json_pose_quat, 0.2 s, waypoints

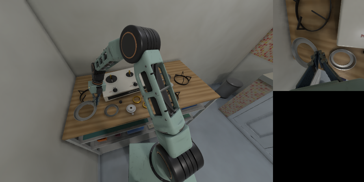R 390 423 941, -22 30 -93, 54 -76 -37, 3. Camera -2 133 1513, 66 -2 -75, -3 -100 0
{"arm": {"position": [0.390, 0.423, 0.941], "rotation": [0.179, -0.936, -0.298, 0.058], "gripper": 0.003}}

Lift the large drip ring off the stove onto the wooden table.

{"arm": {"position": [0.381, 0.429, 0.901], "rotation": [0.182, -0.931, -0.310, 0.059], "gripper": 0.000}}
